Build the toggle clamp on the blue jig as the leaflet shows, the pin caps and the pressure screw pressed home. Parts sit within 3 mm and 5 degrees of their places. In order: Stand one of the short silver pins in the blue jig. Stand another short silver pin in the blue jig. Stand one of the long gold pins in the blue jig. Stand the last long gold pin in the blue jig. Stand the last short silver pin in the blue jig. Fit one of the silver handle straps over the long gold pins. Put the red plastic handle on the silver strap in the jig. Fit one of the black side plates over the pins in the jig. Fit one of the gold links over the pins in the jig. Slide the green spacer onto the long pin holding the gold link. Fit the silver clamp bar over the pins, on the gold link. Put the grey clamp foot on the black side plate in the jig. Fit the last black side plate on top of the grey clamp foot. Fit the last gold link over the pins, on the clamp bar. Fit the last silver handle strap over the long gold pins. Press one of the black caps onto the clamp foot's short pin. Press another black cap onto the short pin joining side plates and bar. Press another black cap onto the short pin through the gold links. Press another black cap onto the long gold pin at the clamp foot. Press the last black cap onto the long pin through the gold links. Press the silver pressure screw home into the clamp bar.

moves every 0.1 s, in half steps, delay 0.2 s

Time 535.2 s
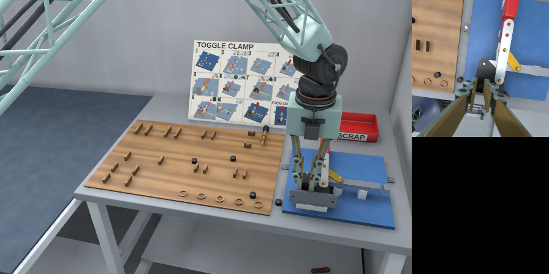C533 R558666440500600500596500473016e484499400

hold
R500500500
hold
hold
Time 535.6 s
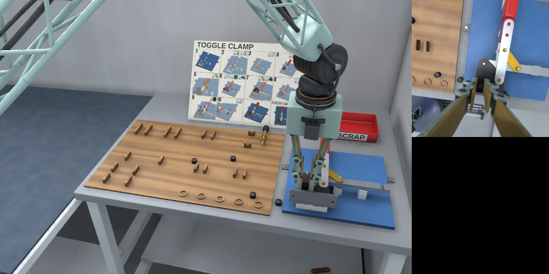C533 R558666440500600500596500473016e484499401

hold
R500498500500500500510
hold
hold
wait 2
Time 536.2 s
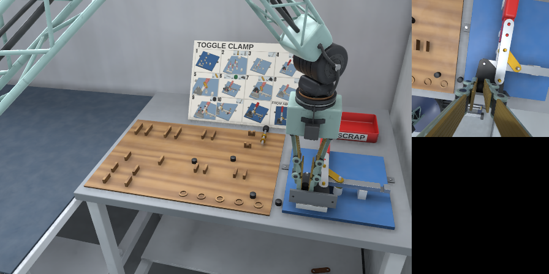C533 R558666440500600500596500473026e484499400

hold
R500496500
R500480500
R496464500500502500503
R487458502
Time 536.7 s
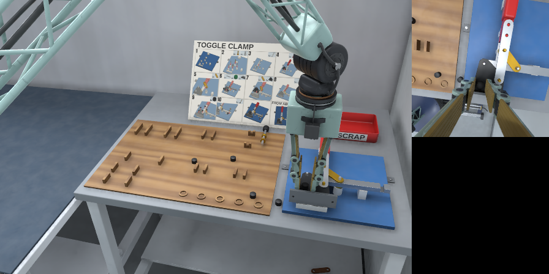C533 R558664440500600500596500473027e483498400

R476468505500506500500
R460482509500516500500
R442498513500524500500
R428516518501530502500
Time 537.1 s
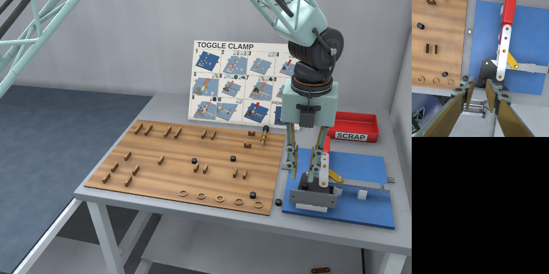C533 R553657441500600500594500467030e477491399

R422526519499534503500
R421532517499534503500
R426536517499532503500
R437538513501530502500
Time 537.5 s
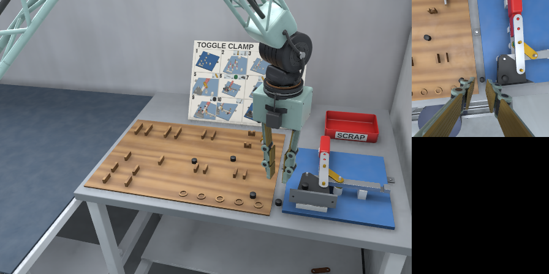C533 R536662445501600500583499444030e471488404

R452538511501524502500
R470536506499516503500
R484532504499510503500
R492524502501504502500
